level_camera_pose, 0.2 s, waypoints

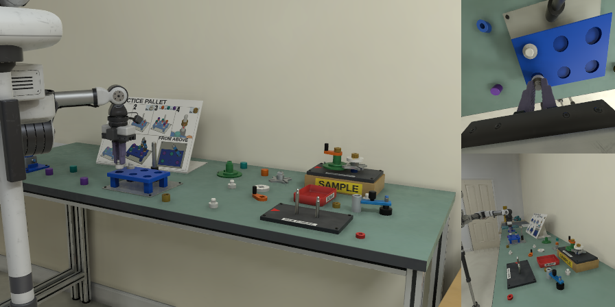R -378 402 1713, 0 100 0, 88 0 -48, 14. Base. Camera 500, 0 21 98, 100 -1 0
R405600678500600500588500452014 B500500500

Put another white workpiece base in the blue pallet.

R405602678500600500588500452009
